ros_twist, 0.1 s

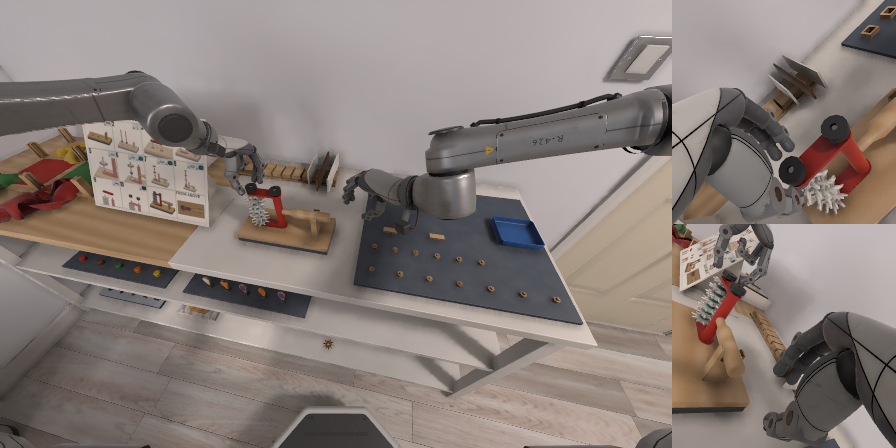R 577 -51 134, 31 28 -91, 66 62 42, 40, tips 14 23 134, 26 79 135, 7 79 136, -11 43 71. L 631 221 163, 0 -1 -100, -91 42 0, 40, tips 14 -23 134, 26 -79 136, 7 -79 136, -11 -43 71. Base. Head 0 46. Camera 136 1 528, 70 0 -72, 0 -100 0

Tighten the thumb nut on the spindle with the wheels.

right_twist: {linear: {x: 0.000, y: 0.000, z: 0.000}, angular: {x: 0.00, y: 0.00, z: 0.00}}
right_gripper: {position: 0.040}
right_thumb: {thumb_x: 0.000, thumb_y: 0.000, thumb_z: 0.000}
right_index: {index_x: 0.000, index_y: 0.000, index_z: 0.000}
right_middle: {middle_x: 0.000, middle_y: 0.000, middle_z: 0.000}
right_ring: {ring_x: 0.000, ring_y: 0.000, ring_z: 0.000}
left_twist: {linear: {x: 0.003, y: -0.002, z: 0.011}, angular: {x: 0.06, y: 0.03, z: 1.56}}
left_gripper: {position: 0.040}
left_thumb: {thumb_x: 0.000, thumb_y: 0.000, thumb_z: 0.000}
left_index: {index_x: 0.000, index_y: 0.000, index_z: 0.000}
left_middle: {middle_x: 0.000, middle_y: 0.000, middle_z: 0.000}
left_ring: {ring_x: 0.000, ring_y: 0.000, ring_z: 0.000}
cmd_vel: {linear: {x: 0.000, y: 0.000}, angular: {z: 0.00}}
head: {pan: 0.00, tilt: 0.00}
